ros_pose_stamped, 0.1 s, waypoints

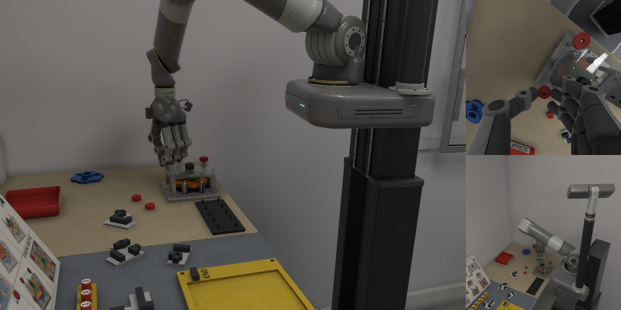R 480 -196 97, 0 0 -100, -60 80 0, 22, tips 0 -22 175, 30 20 178, 0 23 179, -30 20 178. Base. Camera 500 1081 467, -16 -95 -28, -99 16 2
pose: {position: {x: 0.4804, y: -0.1962, z: 0.0970}, orientation: {x: -0.318, y: 0.948, z: 0.002, w: 0.000}}
gripper: {position: 0.0215}
thumb: {thumb_x: 0.0000, thumb_y: -0.0216, thumb_z: 0.1752}
index: {index_x: 0.0303, index_y: 0.0197, index_z: 0.1775}
middle: {middle_x: 0.0000, middle_y: 0.0233, middle_z: 0.1786}
ring: {ring_x: -0.0303, ring_y: 0.0199, ring_z: 0.1777}
base: {forward: 0.0000, left: 0.0000, turn_left: 0.000}

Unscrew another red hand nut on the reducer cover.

pose: {position: {x: 0.4804, y: -0.1949, z: 0.0973}, orientation: {x: -0.673, y: 0.740, z: 0.002, w: -0.001}}
gripper: {position: 0.0054}
thumb: {thumb_x: 0.0000, thumb_y: -0.0112, thumb_z: 0.1719}
index: {index_x: 0.0303, index_y: 0.0145, index_z: 0.1762}
middle: {middle_x: 0.0000, middle_y: 0.0129, middle_z: 0.1758}
ring: {ring_x: -0.0303, ring_y: 0.0147, ring_z: 0.1763}
base: {forward: 0.0002, left: 0.0000, turn_left: 0.000}
